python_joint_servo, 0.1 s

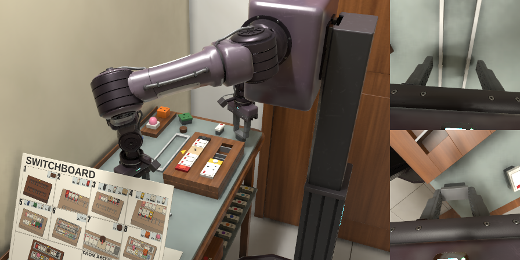R joints 68 60 -121 129 -53 -38 90, 226 -208 82, 0 1 -100, 86 -52 0, 44. L joints 80 41 -122 95 -52 -11 -54, 419 213 56, -1 0 -100, 29 96 0, 74. Torso joints 848. Base. Camera -171 1081 935, 35 -77 -53, -91 -40 -1
right.servo_j([1.189, 1.046, -2.108, 2.247, -0.921, -0.667, 1.566])
right.gripper.move(0.044)
left.servo_j([1.398, 0.715, -2.136, 1.662, -0.902, -0.183, -0.948])
left.gripper.move(0.074)
torso.move(0.848)
base.move(0.000, 0.000, 0.000)

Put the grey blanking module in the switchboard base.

right.servo_j([1.263, 1.022, -2.085, 2.322, -1.048, -0.633, 1.678])
right.gripper.move(0.034)
left.servo_j([1.399, 0.715, -2.136, 1.661, -0.903, -0.182, -0.948])
